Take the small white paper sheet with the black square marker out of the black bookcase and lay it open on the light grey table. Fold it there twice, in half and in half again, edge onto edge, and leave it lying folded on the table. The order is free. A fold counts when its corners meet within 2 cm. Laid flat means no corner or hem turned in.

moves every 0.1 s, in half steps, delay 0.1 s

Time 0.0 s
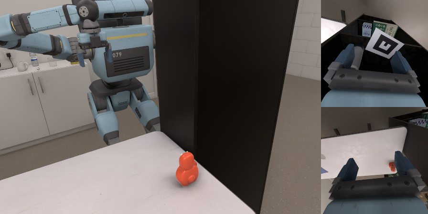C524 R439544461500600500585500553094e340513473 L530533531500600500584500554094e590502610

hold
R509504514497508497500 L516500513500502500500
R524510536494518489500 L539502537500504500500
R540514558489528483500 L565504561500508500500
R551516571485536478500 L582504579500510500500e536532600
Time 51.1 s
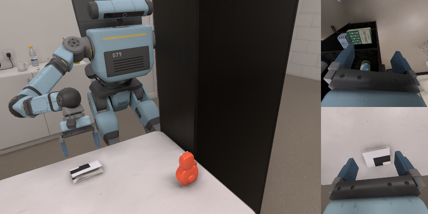C524 R430607409518593467413500451094e342592478 L592536590500600500596500529094e596534680

R500514500514500508494
R499528498527500516490
R499538498535500519500e553504483
R497544499539500520500
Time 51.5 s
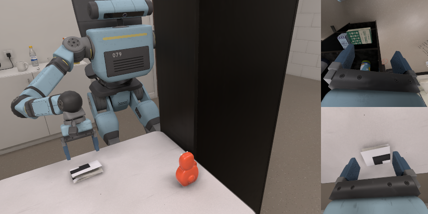C524 R430612409511597480413500451084e345592477 L592536590500600500596500529094e596534680

R498550501531500516500
R500554500519500512500
R500556500
R500556500503500501500
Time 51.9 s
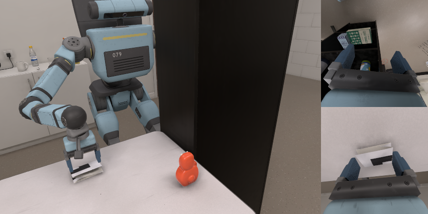C524 R430623409500600500413500451084e355593474 L592536590500600500596500529094e596534680

R498548501
R500538500
R500528500
R500520500
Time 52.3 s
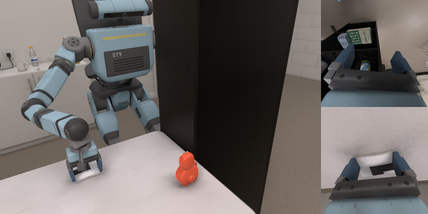C524 R430633409500600500413500451084e356596476 L592536590500600500596500529094e596534680

R500510500
hold
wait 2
R500496500
R500480500
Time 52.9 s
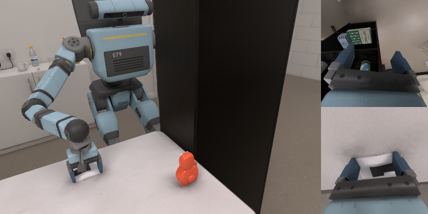C524 R430633409500600500413500451084e356596476 L592536590500600500596500529094e596534680

R500460500
R500446500497500499504
R500442500490500495500
R501444502481500490509
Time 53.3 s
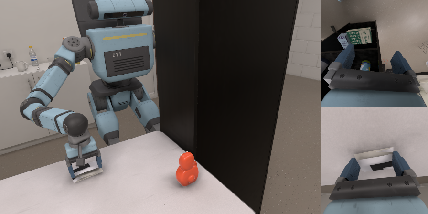C524 R430626409500600499413500451084e355594475 L592536590500600500596500529094e596534680

R501444502473500484500e462500512
R503444501465500481500
R503450501466500483500
R503460501473498484500
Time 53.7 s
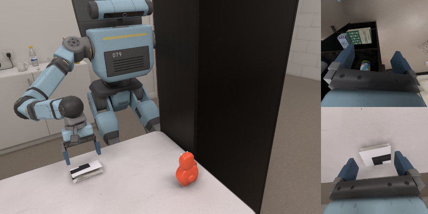C524 R430613409511597480413500451093e347593477 L592536590500600500596500529094e596534680

R503478501486498490500
hold
hold
hold
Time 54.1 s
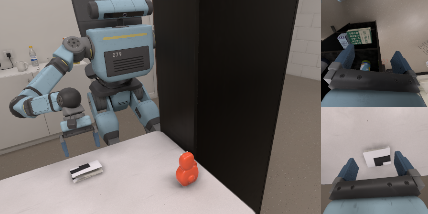C524 R430608410518593468413500451093e342592478 L592536590500600500596500529094e596534680

R502524493514502508495
R503548484527502516491
R508564480535500519500
R506570481537500520500
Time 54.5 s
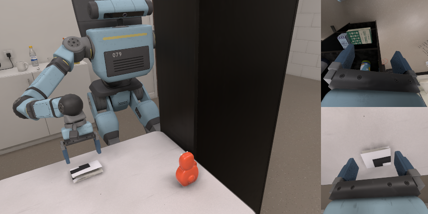C524 R431615407511597480413500451093e347593477 L592536590500600500596500529094e596534680

R503566486530502517500
R503560490519502510500
R502550495508500505500
R500540500
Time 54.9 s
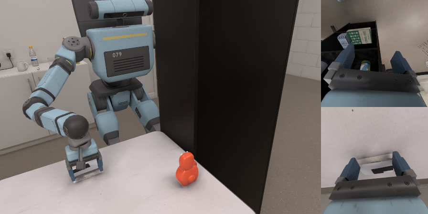C524 R432629405500600500412500452084e359593474 L592536590500600500596500529094e596534680

R501528502
R500518500
R500510500
hold
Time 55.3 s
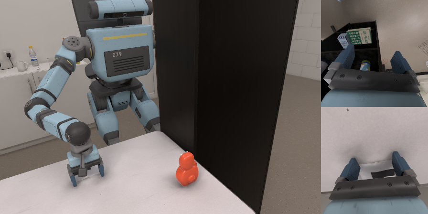C524 R432633405500600500412500452084e361595474 L592536590500600500596500529094e596534680

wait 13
R500504500
R500494500
R499484498
R500474500
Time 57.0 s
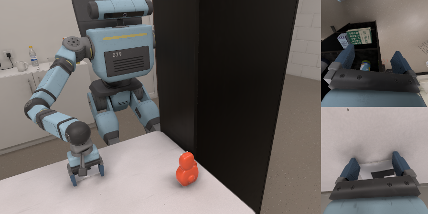C524 R432632405500600500412500452084e360595474 L592536590500600500596500529094e596534680

R500466500
R500462500497500499504
R499454504492500495500e484496502
R496446508484500491509e467500508
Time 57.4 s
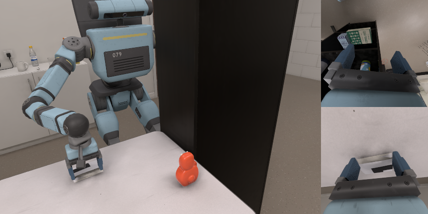C524 R432625405501600498412500452084e360592473 L592536590500600500596500529094e596534680

R492442514474500486500
R494442517465500481500
R494448519465500481500
R495458515470500483500
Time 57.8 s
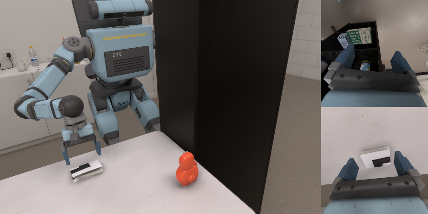C524 R431612408512596477412500452093e349592476 L592536590500600500596500529094e596534680

R496478508484500491500
hold
R502500499500500500500
hold
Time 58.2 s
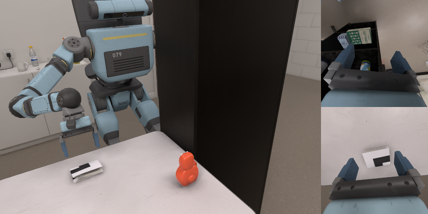C524 R430608409518593467412500452093e342592478 L592536590500600500596500529094e596534680

R500500500
hold
R499512503506500504496
R494530506518500508500
R491548512529498515491
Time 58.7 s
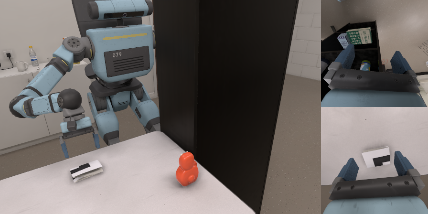C524 R430610410516594470412499452092e342592478 L592536590500600500596500529094e596534680

R490560514537498519500
R490564512535500519500
R491564510527500516500
R494556506516500509500
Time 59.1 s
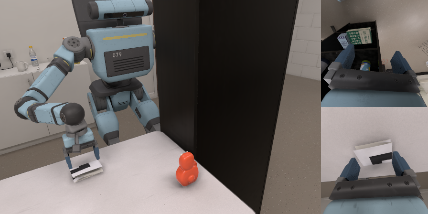C524 R428623413503600495413500451084e348594477 L592536590500600500596500529094e596534680

R499548503508500504500
R500538500
R500530500
R498522501
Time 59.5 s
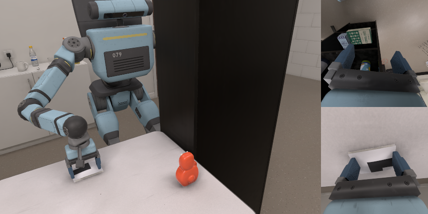C524 R427632413500600500413500451084e351596477 L592536590500600500596500529094e596534680

R498516501
R500520500
hold
hold
R498504501
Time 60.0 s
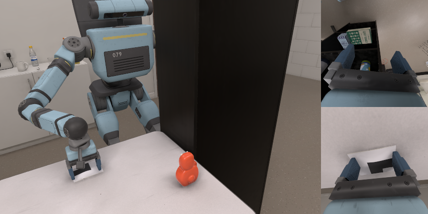C524 R427633413500600500413500451084e351597477 L592536591500600500596500529094e596534680

R498488501e500502500
R500464500
R503446501497500499504
R503438497492500495500
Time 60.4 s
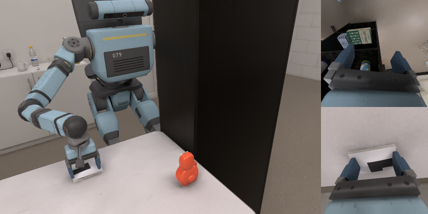C524 R427630413500600500413500451084e351596477 L592536590500600500596500529094e596534680

R504440492484500491509
R509440488473500484500
R512442487465500481510
R510448488465500481500
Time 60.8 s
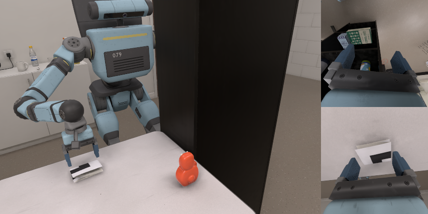C524 R428617412507599488413500451084e347593477 L592536590500600500596500529094e596534680

R509458490470500483500
R504478494484500491500
R501494497495500498500
hold
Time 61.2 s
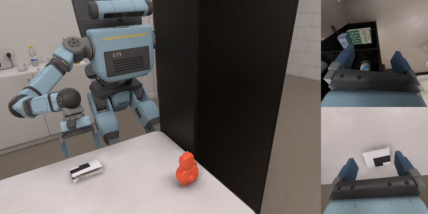C524 R430608410518593468413500451094e342592478 L592536590500600500596500529094e596534680

hold
R483484517
R464464536
R450448550
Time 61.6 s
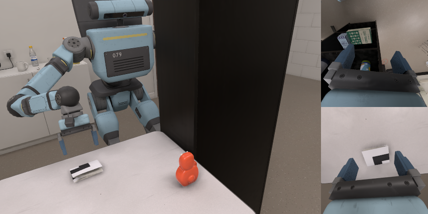C524 R428605412518593467413500451094e340591479 L592536590500600500596500529094e596534680

R442442557
R439440561e429468528
R439440561e432464529
R447446553
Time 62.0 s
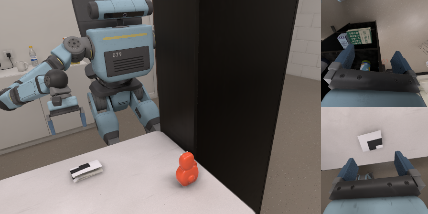C524 R415593424518593467413500451094e325585483 L592536590500600500596500529094e596534680

R458458543
R477478523
hold
hold
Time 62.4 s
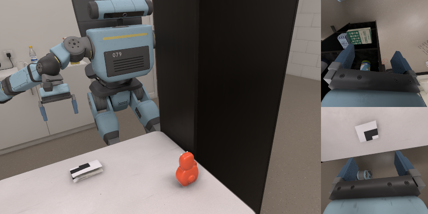C524 R408585432518593467413500451094e315578488 L592536590500600500596500529094e596534680

hold
hold
R498500501
R500500500
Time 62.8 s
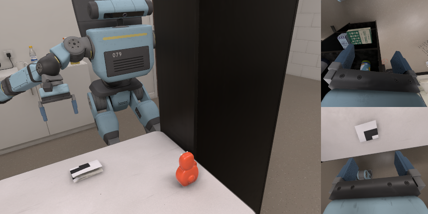C524 R408585432518593467413500451094e315578488 L592536590500600500596500529094e596534680

hold
R500500500
hold
hold
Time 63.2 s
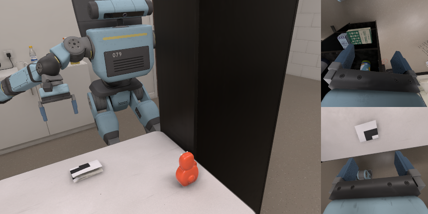C524 R408585432518593467413500451094e315578488 L592536590500600500596500529094e596534680

done
